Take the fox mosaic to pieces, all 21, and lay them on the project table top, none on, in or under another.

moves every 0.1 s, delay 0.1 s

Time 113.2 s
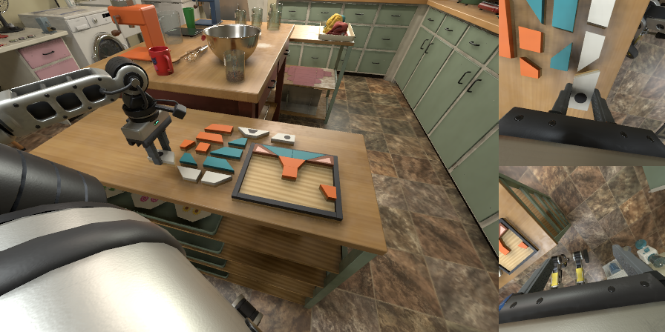C546 R618531280500600500578500437110e617507215 L439593352501600500475500403036e393540296 E539546

L492529503e500502499
L498523501e501502501
L500512500e501499502
Le500500500
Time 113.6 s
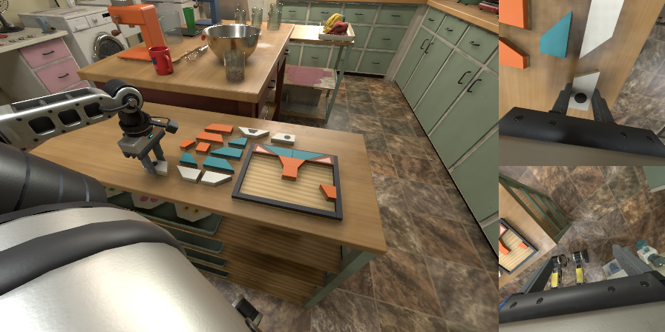C546 R618531280500600500578500437110e617507215 L436604353500600500475500403036e393540295 E539546

hold
hold
L500501500500500500514
L500501500500500500511
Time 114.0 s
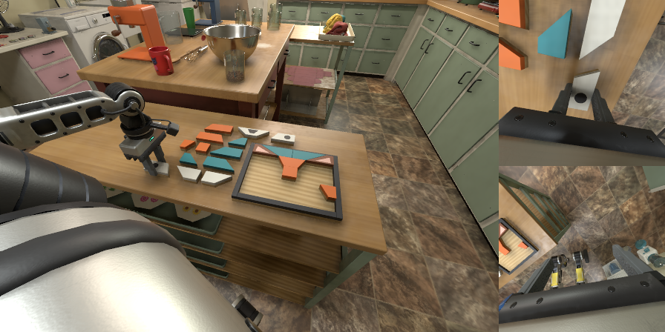C546 R618531280500600500578500437110e617507215 L436604353500600500475500403036e393540295 E539546

hold
hold
L500497500
L501486500
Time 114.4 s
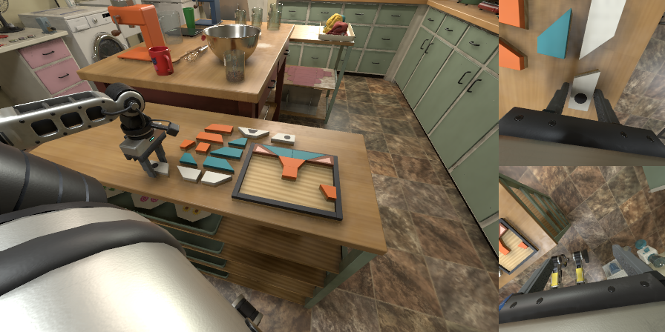C546 R618531280500600500578500437110e617507215 L436604353500600500475500403047e393540295 E539546

L505476500
L520477496
L536484492
L546492489e510491525
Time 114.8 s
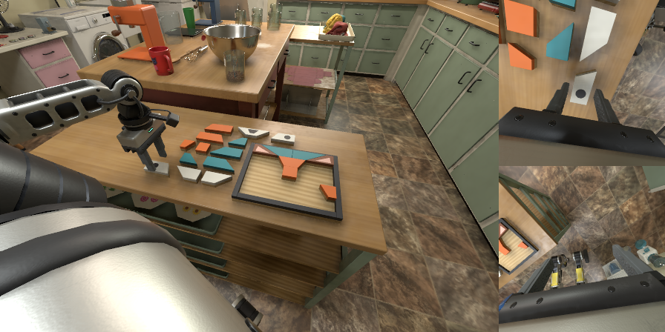C546 R618531280500600500578500437110e617507215 L442596352500600500475500403047e394538299 E539546

L550498488e514490530
L553501488e520486536
L553500489e525479540
L553500489
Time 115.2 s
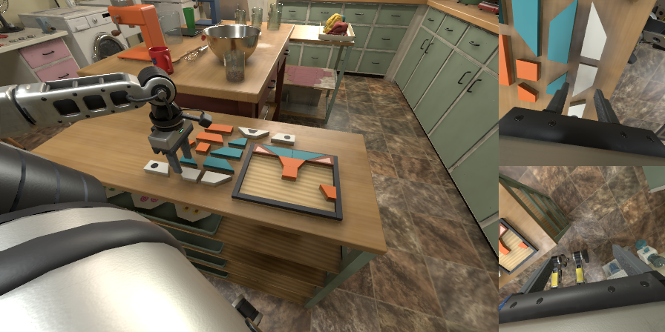C546 R618531280500600500578500437110e617507215 L461595347500600500475500403047e399534310 E539546

L553500488
L553500488
L553499489
L553498489
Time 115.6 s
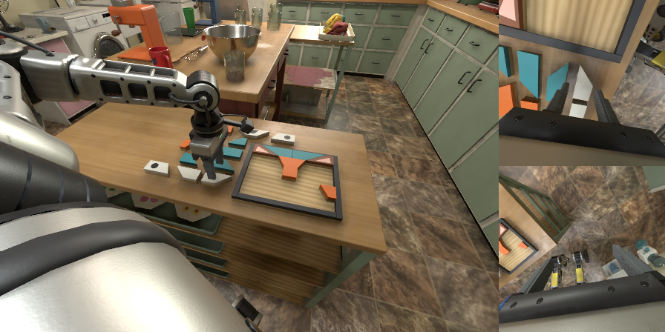C546 R618531280500600500578500437110e617507215 L486595341500600500475500403047e420522331 E539546

L553498488
L553498488
L553499489
L553499489
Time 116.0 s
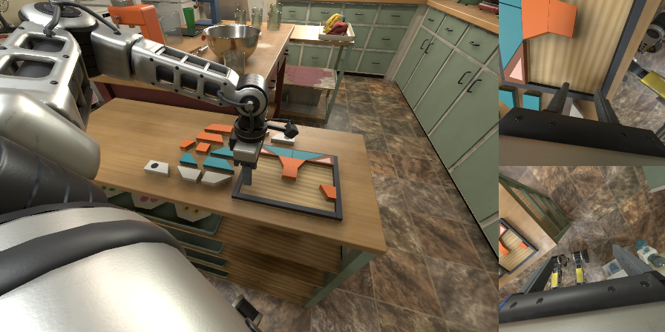C546 R618531280500600500578500437110e617507215 L506594337500600500475500403047e438518339 E539546

L552499489
L552498488
L552498488
L552499488
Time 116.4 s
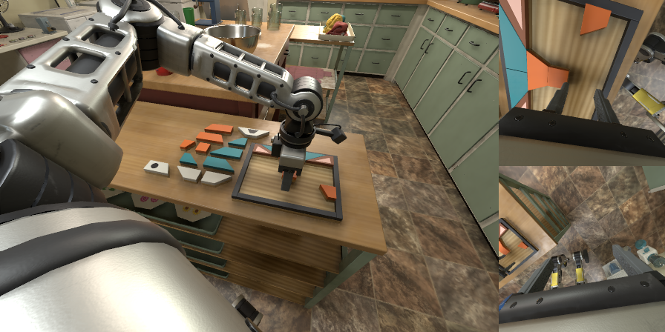C546 R618531280500600500578500437110e617507215 L529594332500600500475500403047e462517343 E539546

L550500490e549501492
L542500492e539501491
L531500494e528502492
L518501497e516503495
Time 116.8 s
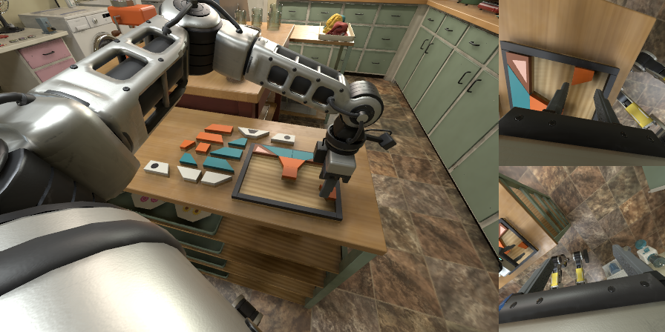C546 R618531280500600500578500437110e617507215 L550594327500600500475500403047e482518340 E539546

L508502500e506502498
L502502501e503500499
Le500499500
hold
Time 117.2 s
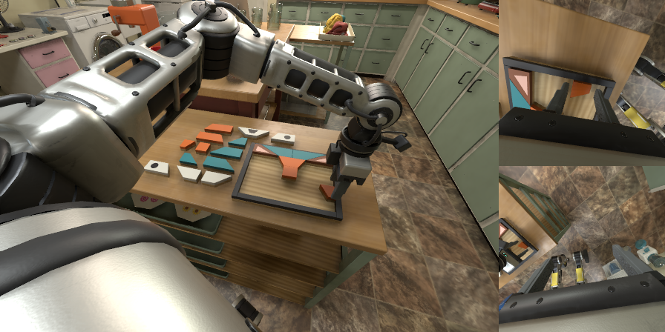C546 R618531280500600500578500437110e617507215 L555594326500600500475500403047e487518338 E539546

hold
L500503500
L499506501
L499511501
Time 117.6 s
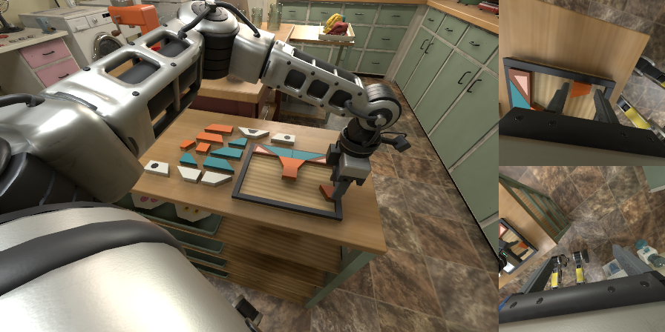C546 R618531280500600500578500437110e617507215 L555595326500600500475500403047e487519338 E539546

L500513501
L500509500
hold
L500500500
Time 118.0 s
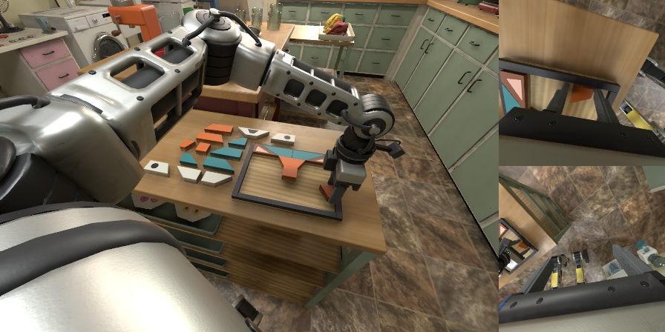C546 R618531280500600500578500437110e617507215 L555599327500600500475500403047e488521338 E539546

hold
L500500500500500500480
hold
hold
hold
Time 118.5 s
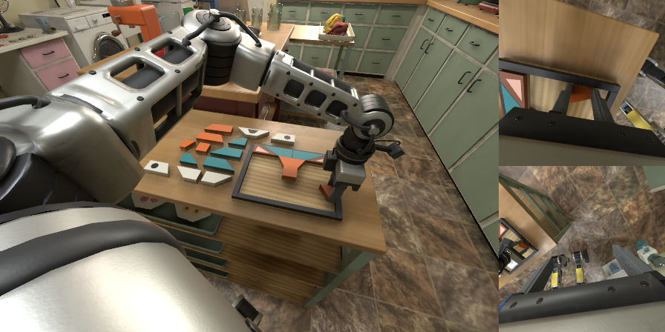C546 R618531280500600500578500437110e617507215 L555599327500600500475500403036e488521338 E539546

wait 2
L500499500
L499494500
L498488500
L499479500
L498473501
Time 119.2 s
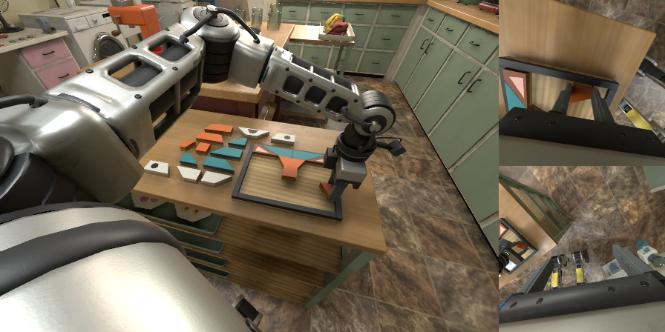C546 R618531280500600500578500437110e617507215 L555596327500600500475500403036e486518338 E539546

L488473505
L473479509
L460489514
L452498518
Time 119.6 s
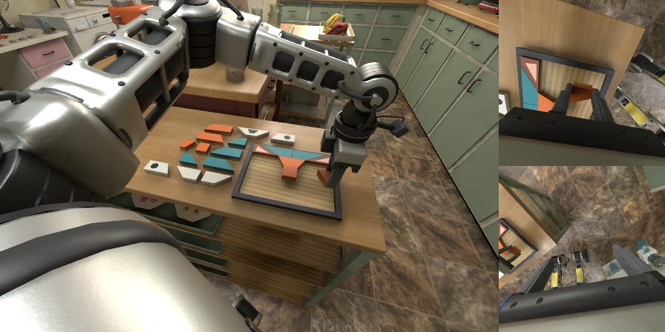C546 R618531280500600500578500437110e617507215 L549586329500600500475500403036e479514340 E539546

L449502519
L449503519e449501501
L449503519e449502497
L448503518e448504493
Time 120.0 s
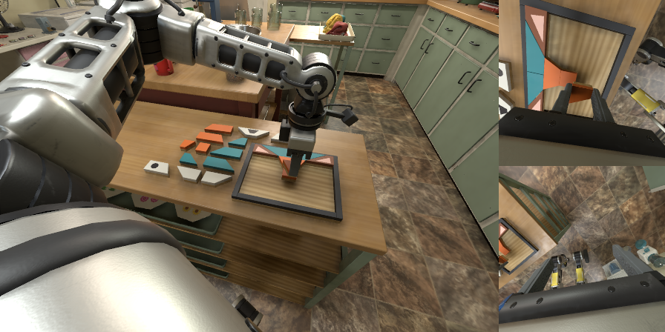C546 R618531280500600500578500437110e617507215 L528586337501600500475500403036e457514342 E539546

L448503518
L449503517
L449504516
L449504517
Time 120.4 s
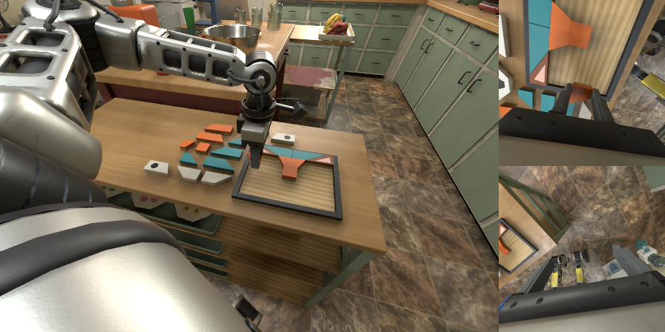C546 R618531280500600500578500437110e617507215 L505587345501600500475500403036e434517338 E539546

L449503518
L448502518
L448502518
L449503518
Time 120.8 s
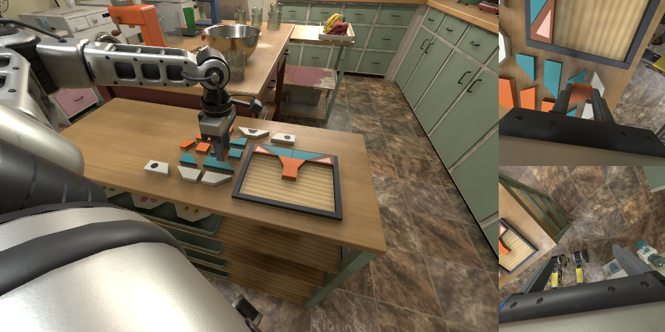C546 R618531280500600500578500437110e617507215 L483588352501600500475500403036e415524327 E539546

L450503518
L450503518
L450504519
L452508518e488510482
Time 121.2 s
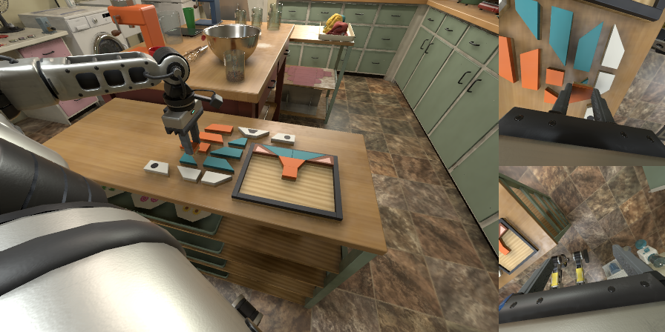C546 R618531280500600500578500437110e617507215 L461589360501600500475500403036e403530316 E539546

L467519513e494509490
L484529507
L494528503
L498521500
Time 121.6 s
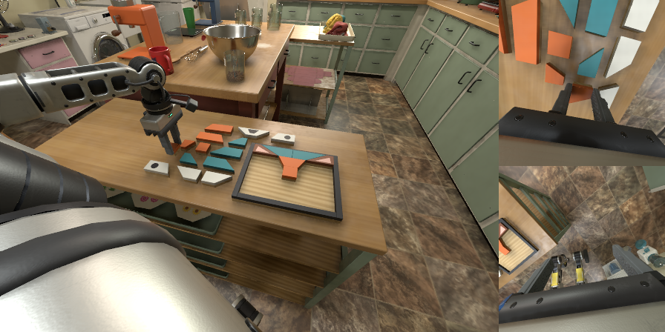C546 R618531280500600500578500437110e617507215 L446599366500600500475500403036e400532311 E539546

L500511499
hold
hold
hold
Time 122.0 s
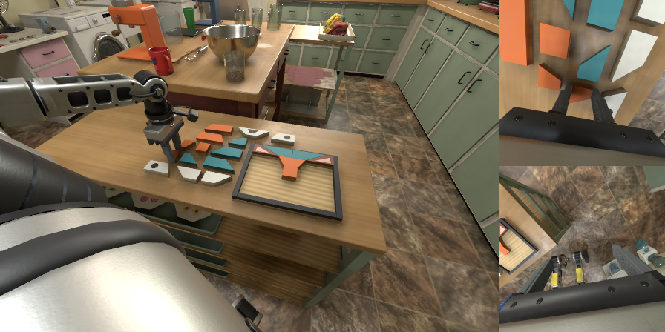C546 R618531280500600500578500437110e617507215 L445603366500600500475500403036e400532312 E539546

L500500500500500500514
L500500500500500500511
hold
hold
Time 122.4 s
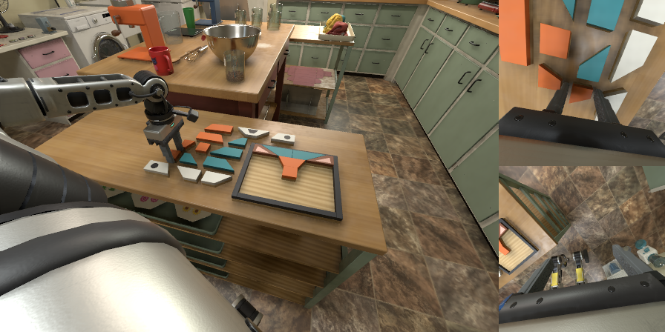C546 R618531280500600500578500437110e617507215 L445603366500600500475500403047e400532312 E539546

L501493499
L502480499
L512475497
L531480493499500500500
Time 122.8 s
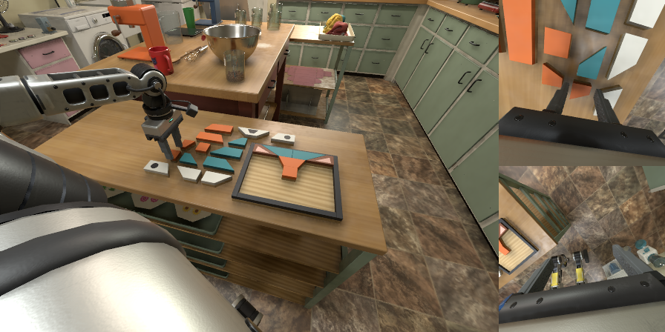C546 R618531280500600500578500437110e617507215 L448596365500600500475500403047e400532311 E539546

L545488490
L550495489499500501500
L552500488498500500500
L552501488498500500500
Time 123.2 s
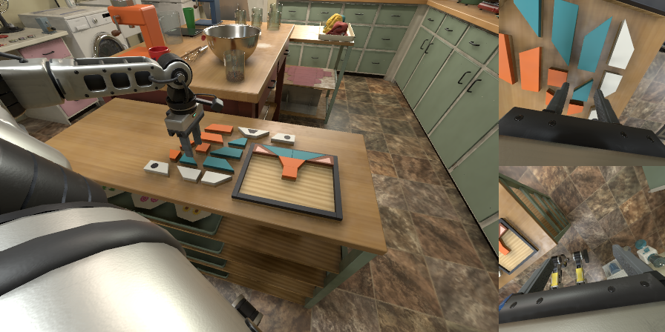C546 R618531280500600500578500437110e617507215 L468593360499600498475498403047e409527322 E539546

L552501488e535484528
L553501489499500500500
L554500490499500500500
L554501489
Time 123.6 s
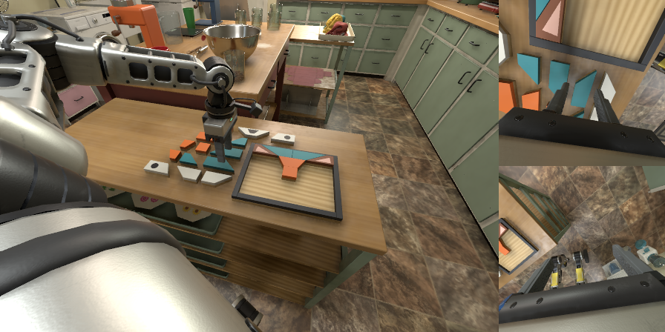C546 R618531280500600500578500437110e617507215 L492594355499600496475496403047e426521334 E539546

L553500489499500500500
L553501489498500499500
L552502489e549495512
L552502490499500500500
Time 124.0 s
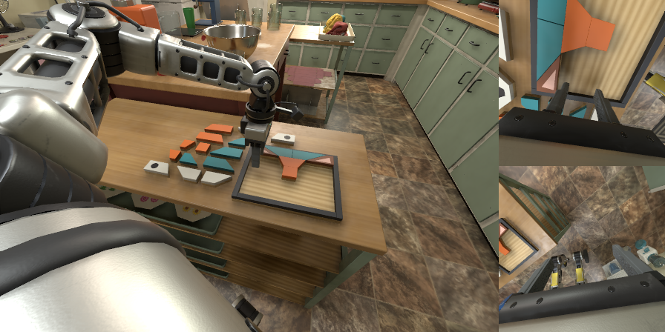C546 R618531280500600500578500437110e617507215 L515594350499600494475494403047e447518342 E539546

L546500491
L537500492499501500500
L524500495
L512501497
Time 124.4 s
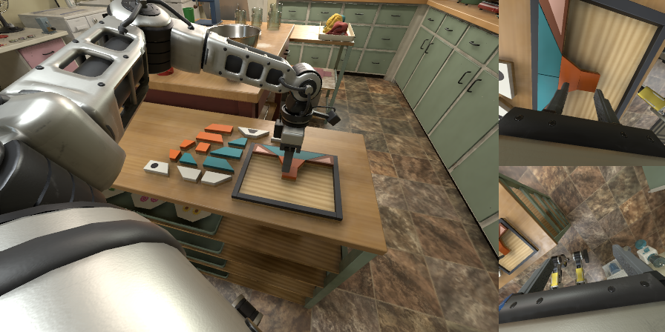C546 R618531280500600500578500437110e617507215 L530594347498600493475493404047e461518343 E539546

L504502499
hold
hold
hold
L500507500
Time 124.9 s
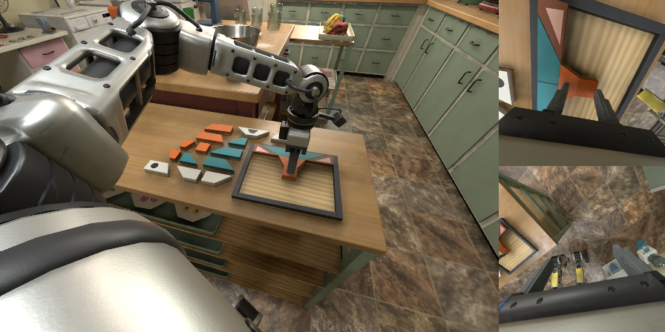C546 R618531280500600500578500437110e617507215 L532595347498600493475493404047e464519343 E539546

L500513498
L498510492
L496506484
L494505480
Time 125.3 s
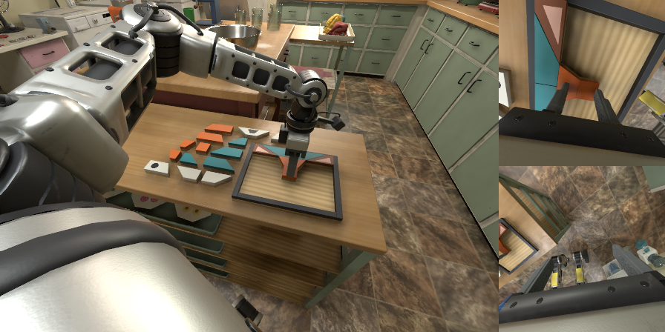C546 R618531280500600500578500437110e617507215 L532597346499600494475494403047e465520343 E539546

L493504478
L493504478
L494504481e497498500
L498504494e500499500
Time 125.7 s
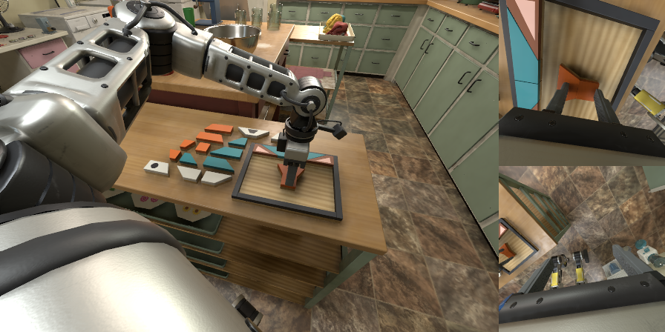C546 R618531280500600500578500437110e617507215 L530597338499600495475495403048e462519343 E539546

L501504507e503501500
L503504516
L502503516
L501498511500499500500
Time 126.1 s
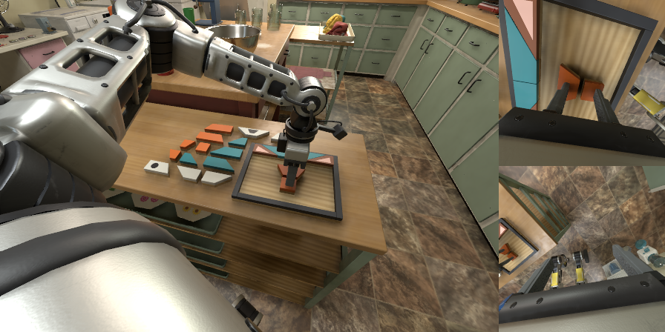C546 R618531280500600500578500437110e617507215 L531597340499600494475494403046e463518343 E539546

L500493506501499500500
L502492512504500499500
L504495519505500498500
L504499516504500499500
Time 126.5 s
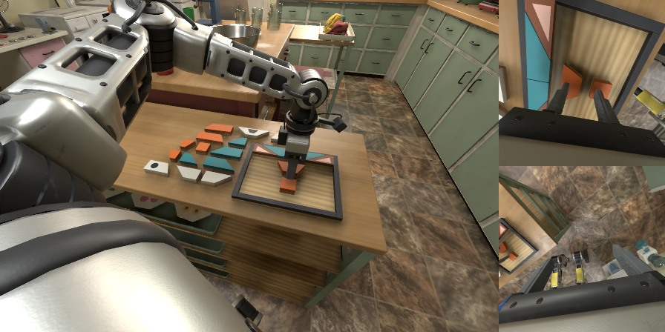C546 R618531280500600500578500437110e617507215 L531595344499600497475497403047e463517343 E539546

L503500507
hold
hold
hold
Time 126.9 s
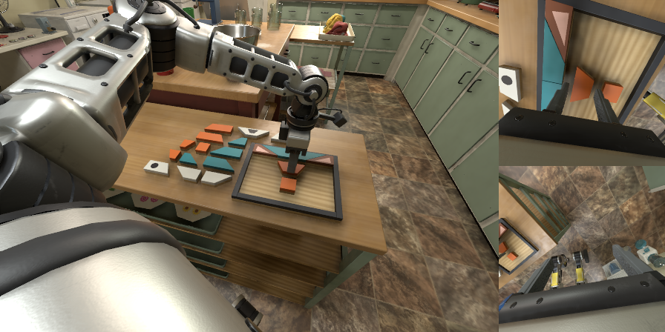C546 R618531280500600500578500437110e617507215 L532595348500600500475500403047e464517343 E539546

L500503500
L501507501
L501513500
L501517499
L500512500
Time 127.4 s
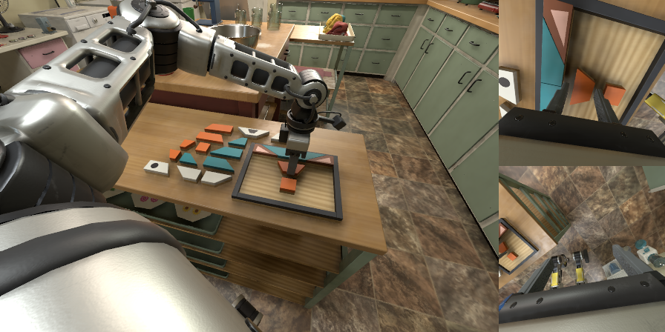C546 R618531280500600500578500437110e617507215 L533598348500600500475500403047e465519343 E539546

hold
hold
hold
L500500500500499500480
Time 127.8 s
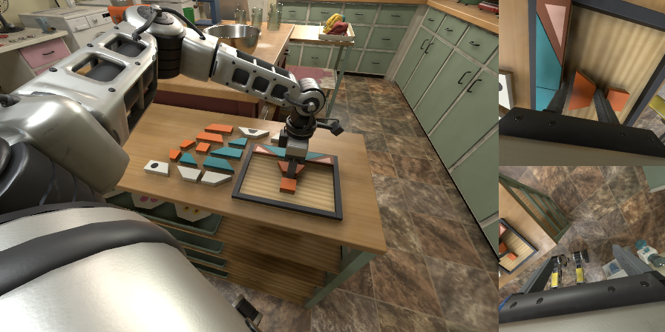C546 R618531280500600500578500437110e617507215 L533601348500600500475500403047e465520343 E539546

hold
L500499500
hold
L500496500
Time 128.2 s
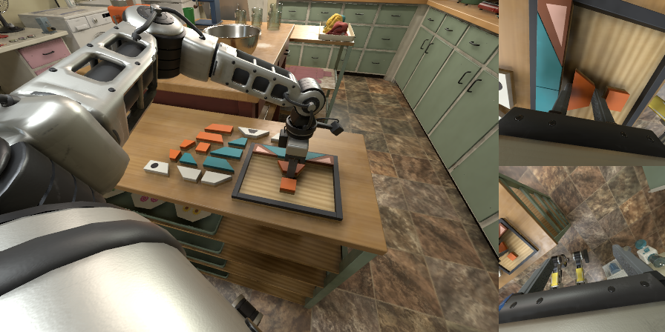C546 R618531280500600500578500437110e617507215 L533600348500600500476500403036e465520343 E539546

L500491500
L500483500
L500474500
L494471503
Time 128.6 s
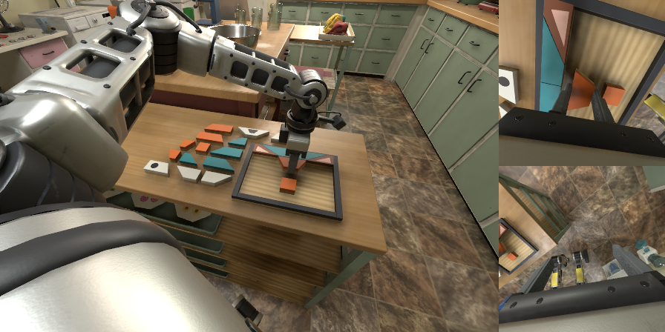C546 R618531280500600500578500437110e617507215 L533595348500600500476500403036e464519343 E539546

L480475508e478487498
L466484513e466492497
L455495516e458501496
L449502518e453505493
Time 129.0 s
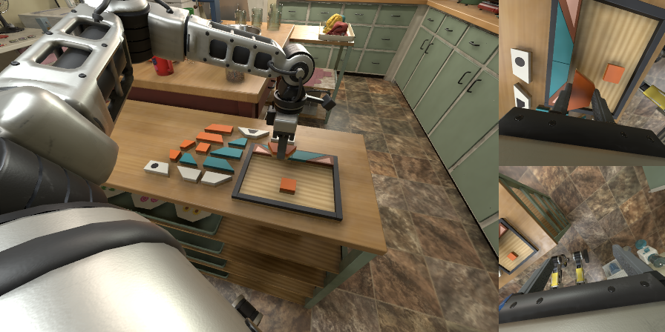C546 R618531280500600500578500437110e617507215 L522586352500600500476500403036e455514342 E539546

L448503518
L448502519
L448502519
L448502519
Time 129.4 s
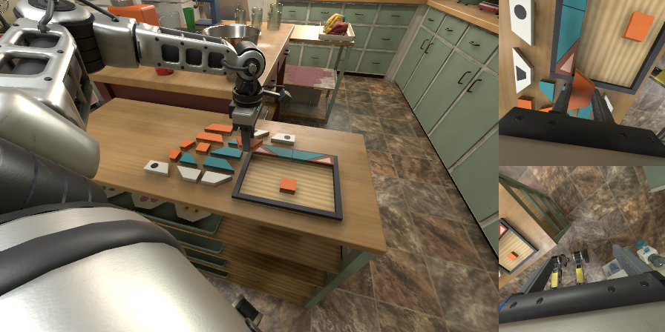C546 R618531280500600500578500437110e617507215 L497587361500600500476500403036e430518336 E539546

L448503517
L449503517
L450503518
L450504518
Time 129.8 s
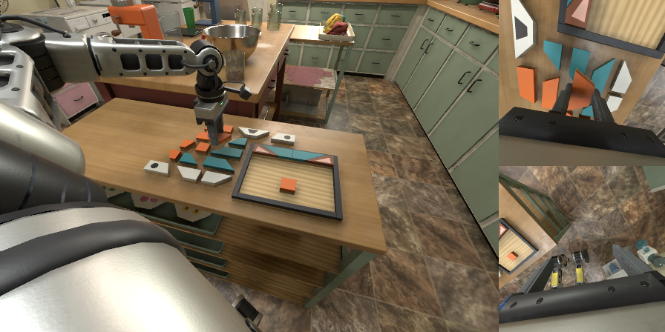C546 R618531280500600500578500437110e617507215 L474588369500600500476500403036e416524328 E539546

L449504518
L448504518
L448503518
L449503518500501500500
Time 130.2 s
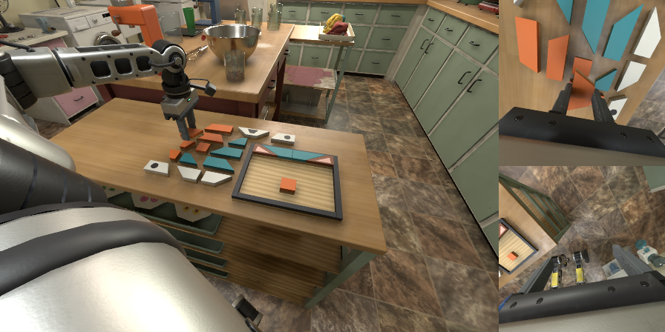C546 R618531280500600500578500437110e617507215 L452590377500600500476500403036e407528320 E539546

L449504517
L459512514
L476524509
L490530505
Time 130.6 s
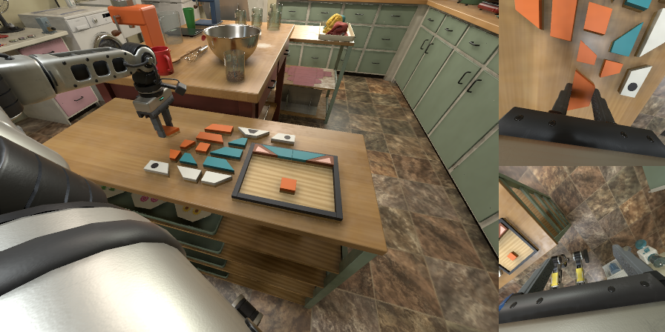C546 R618531280500600500578500437110e617507215 L435596383501600499475500403036e405529318 E539546

L497526501
L500517500
L500507500
hold
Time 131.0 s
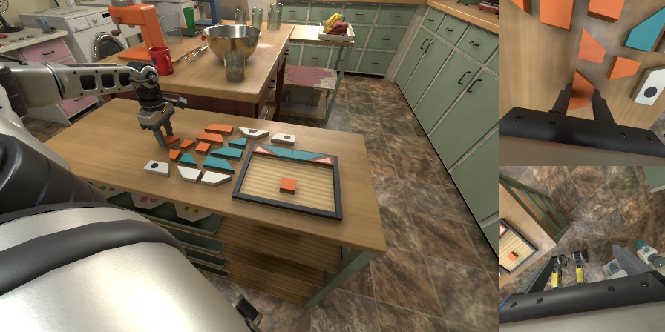C546 R618531280500600500578500437110e617507215 L434604383500600500475500403036e406529319 E539546

hold
L501500500500500500515
L500501500500500500511
hold
hold
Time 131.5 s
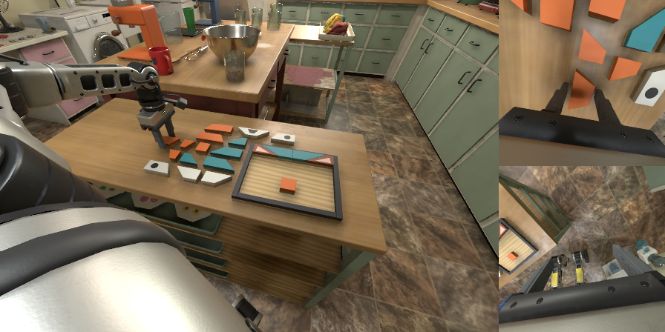C546 R618531280500600500578500437110e617507215 L434604383500600500475500403047e406529319 E539546

L500493499
L501482499
L510477495
L524479487
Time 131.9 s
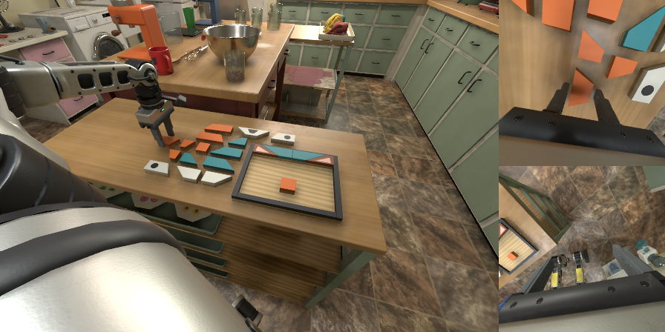C546 R618531280500600500578500437110e617507215 L435599383500600500475500403047e405529318 E539546

L536486480
L544494478
L547499476
L547501475
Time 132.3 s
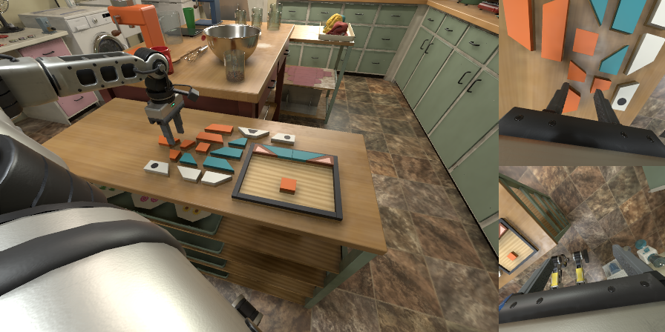C546 R618531280500600500578500437110e617507215 L448594376500600500475500403047e405529318 E539546

L546501475
L546501477e516494515
Re500499499 L546501477e520491518
L546500476e523491519
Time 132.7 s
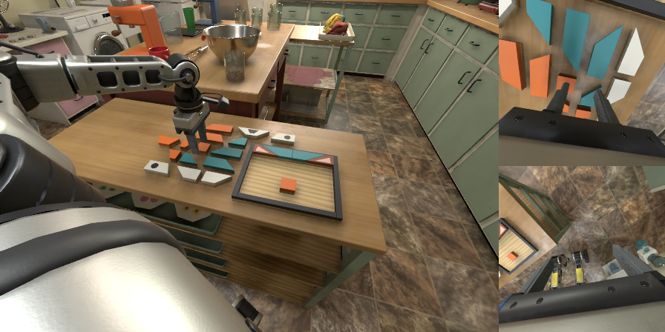C546 R618531280500600500578500437110e617507215 L468595365500600500475500403047e410527324 E539546

L546499476e526491519
L546500476e530491520
L546499477e534492520
L546499477e538491519
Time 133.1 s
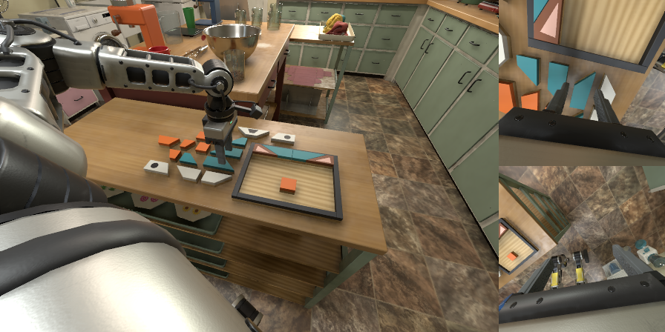C546 R618531280500600500578500437110e617507215 L491594353500600500475500403047e426522334 E539546

L547499477
L547498477
L547498477
L546499477
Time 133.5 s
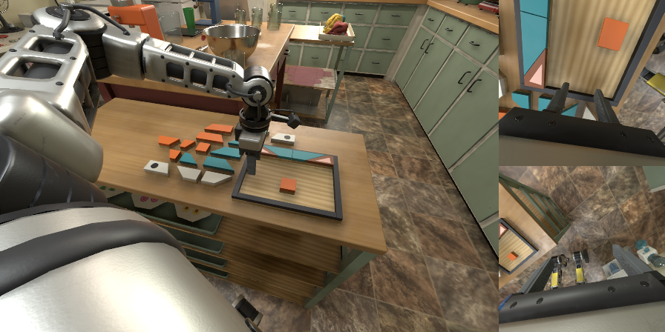C546 R618531280500600500578500437110e617507215 L511594343500600500475500403047e444519341 E539546

L539500478
L530500483e531497503
L520501489e522496501
L511502494
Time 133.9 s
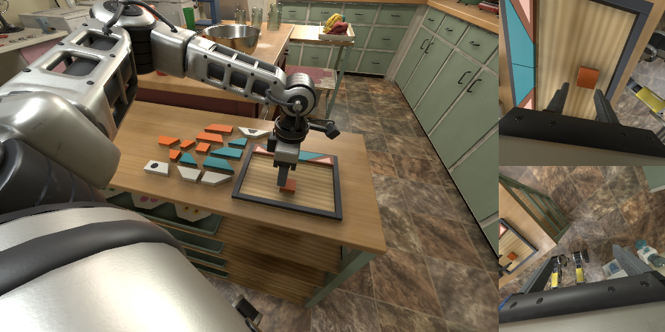C546 R618531280500600500578500437110e617507215 L526594335500600500475500403047e457518343 E539546

L504502497
hold
hold
L501503500
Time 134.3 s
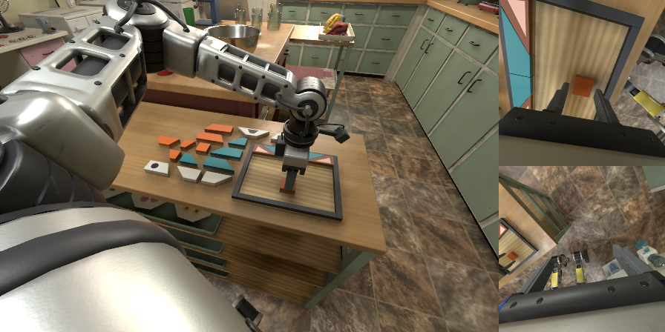C546 R618531280500600500578500437110e617507215 L529594333500600500475500403047e460518343 E539546

L501507499500499500500
L501513499
L500516500
L500511500
